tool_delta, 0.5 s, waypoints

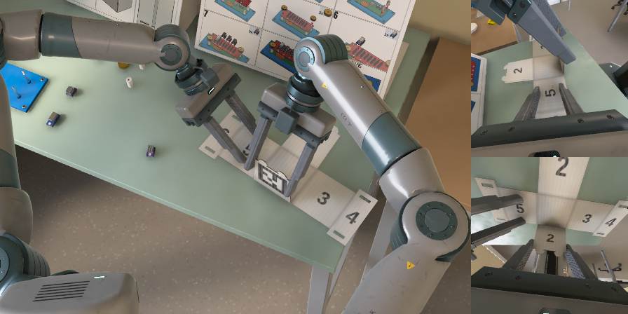R -1 1207 585, -34 83 -43, 79 0 -61, 80. L -42 1265 680, 53 74 -41, -62 0 -79, 50. Base. Camera 1284, -5 89 46, 100 5 0

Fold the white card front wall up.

R508501497500495501497 L498500502500500500500 B500500500
